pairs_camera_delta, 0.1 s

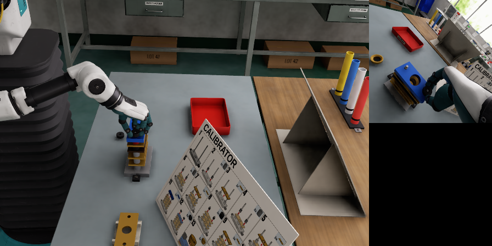R -146 27 1185, -2 81 58, 96 -15 24, 17, tips 11 30 123, 25 63 125, 9 61 125, -10 43 56, -22 42 51. Base. Camera 1683, 3 -81 -58

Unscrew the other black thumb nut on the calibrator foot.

position x=-2 y=-1 z=+1 rotation rx=+0.6 ry=-8.8 rz=-5.7 grip=-15 thumb thumb_x=+11 thumb_y=+36 thumb_z=-17 index index_x=-5 index_y=-22 index_z=-9 middle middle_x=-4 middle_y=-19 middle_z=-9 ring ring_x=+0 ring_y=+0 ring_z=+0 little little_x=+1 little_y=-1 little_z=+1 | base forward=+0 left=+0 turn_left=+0.0
